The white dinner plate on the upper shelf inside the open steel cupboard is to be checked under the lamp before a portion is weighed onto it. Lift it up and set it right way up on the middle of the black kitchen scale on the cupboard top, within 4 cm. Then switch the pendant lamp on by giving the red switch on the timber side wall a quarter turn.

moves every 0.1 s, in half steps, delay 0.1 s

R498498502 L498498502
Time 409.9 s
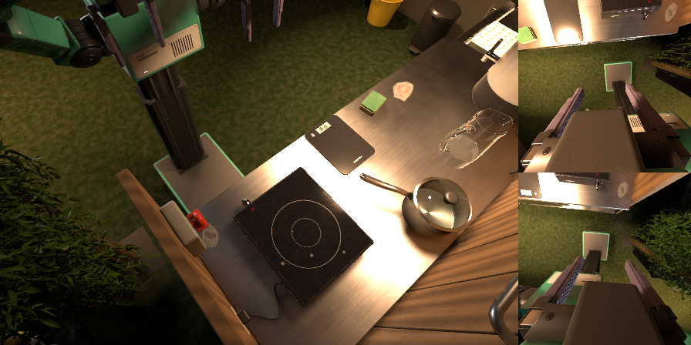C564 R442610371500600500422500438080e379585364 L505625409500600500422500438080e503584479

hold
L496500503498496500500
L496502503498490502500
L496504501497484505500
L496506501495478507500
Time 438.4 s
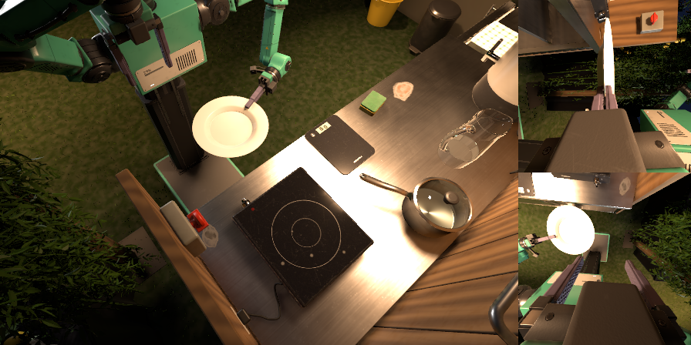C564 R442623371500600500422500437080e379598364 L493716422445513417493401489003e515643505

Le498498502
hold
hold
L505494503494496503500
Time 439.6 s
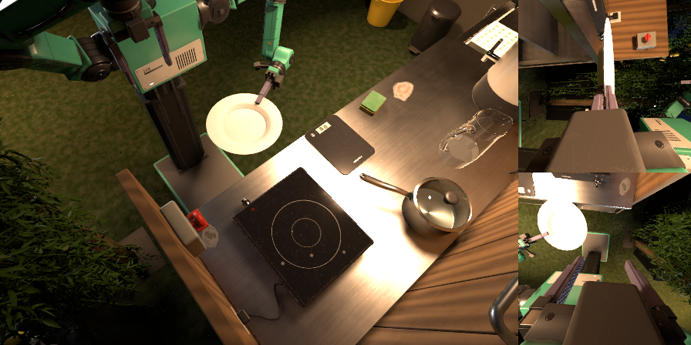C564 R442623371500600500422500438080e379598364 L503714426457513411494401488003e514638505

L539490514496486501500
L541492514496486501500
L542490512496484503500
L544490511496484503500
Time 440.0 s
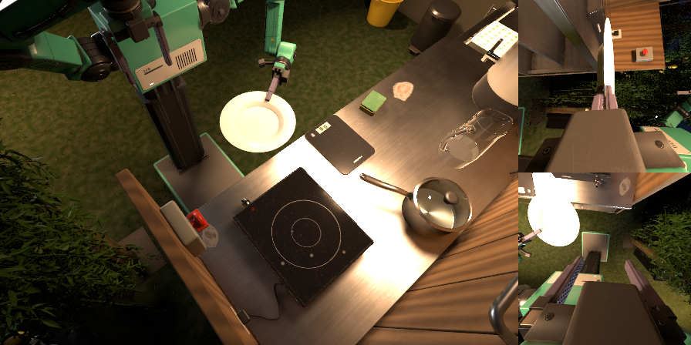C564 R443623371500600500422500438080e379598364 L513714429468513406496401487003e514636506

L544490511496484501500
L546488511496482501500
L549488513496482501500
L551490512496484501500e495500507
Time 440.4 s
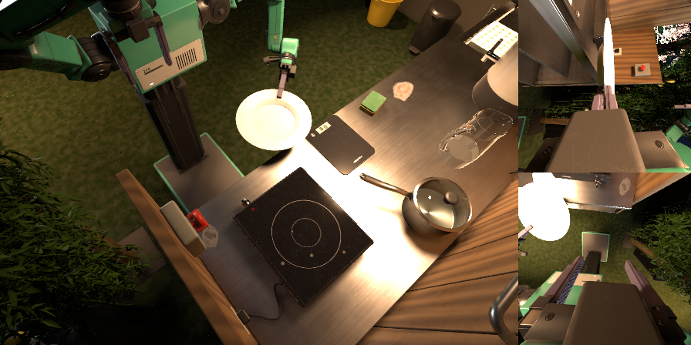C564 R443623371500600500422500438080e379598364 L524713432481514403498401486003e513635506

L552490508496484501500e495500507
L551490504494482501500e497502505
L551492502494482501500
L548494499494484501500
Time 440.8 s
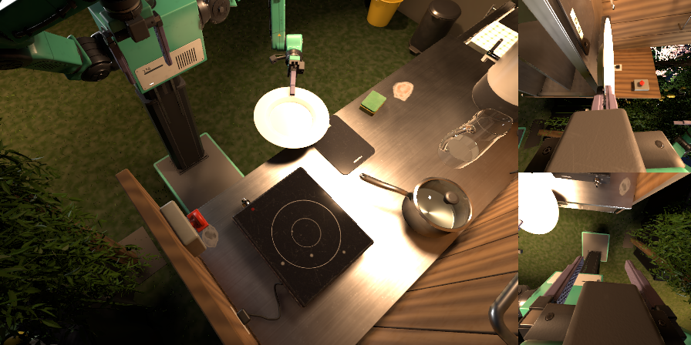C564 R443623371500600500422500438080e379598364 L536712434495515401500401485003e513634507

L548496495494484499500
L545498491496482499500
L541498490496482501500
L538500486494484501500
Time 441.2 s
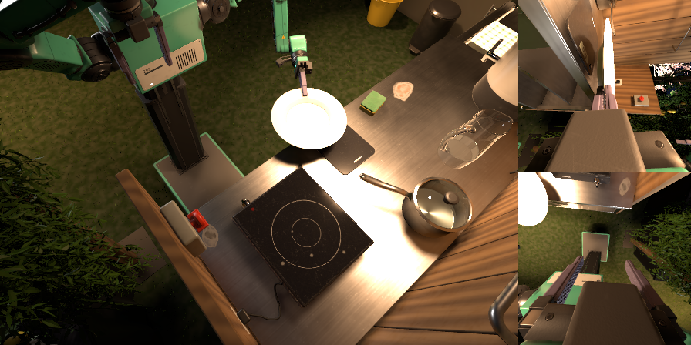C564 R443623371500600500422500438080e379598364 L548712433509515402502401485003e513636507

L535504480494486499500
L533506479496486499500
L529506477496486499500
L524504472493486497500
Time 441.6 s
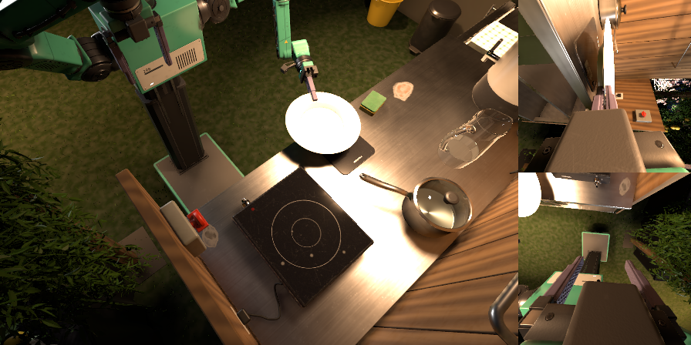C564 R443623371500600500422500438080e379598364 L557715430522516404505401485003e514640506

L522506470493486497500
L520508471494488499500
L518508471496490499500
L516508473495492497500
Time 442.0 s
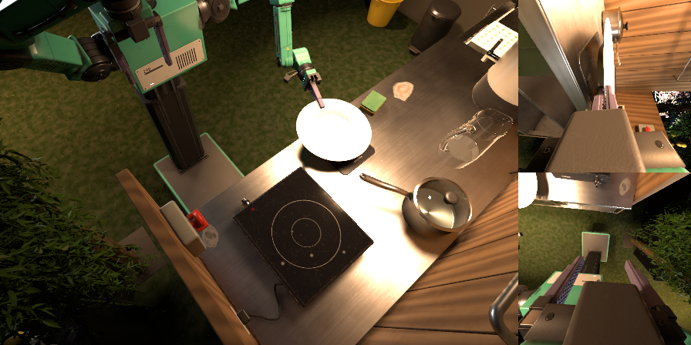C564 R443623371500600500422500438080e379598364 L564718423533515407507401486003e515644505

L512504474493492497500
L511502478493492497500
L507500483495494497500
L502496490
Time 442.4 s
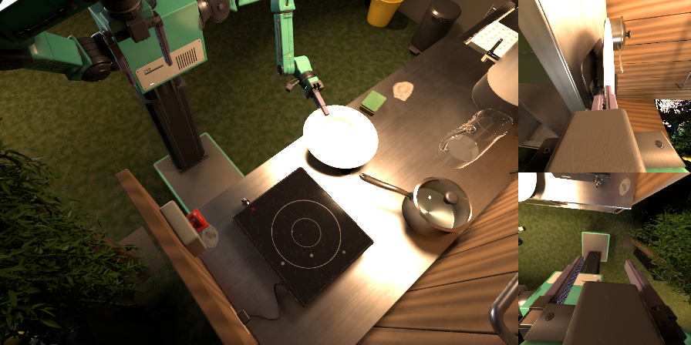C564 R443623371500600500422500438080e379598364 L568721418540515410508401487003e516649503

L497492496
hold
hold
L496494501495500495500
